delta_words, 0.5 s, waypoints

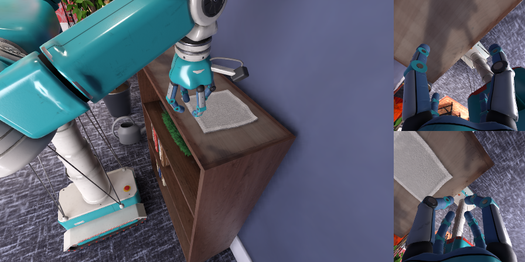R 3 242 346, 1 98 18, -89 9 -44, 32, tips 0 -23 123, 22 0 123, 0 22 123, -22 0 123. L -183 186 782, 0 100 0, 43 0 -90, 126, tips 0 73 123, 73 0 123, 0 -73 123, -73 0 123. Camera 1411, 5 68 73, 100 -7 0

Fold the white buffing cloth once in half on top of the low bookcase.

R right 35 down 30 away 42 tipnear 8 ccw 35 tipright 3t500499501i500500500m500500500r500500500 L right 0
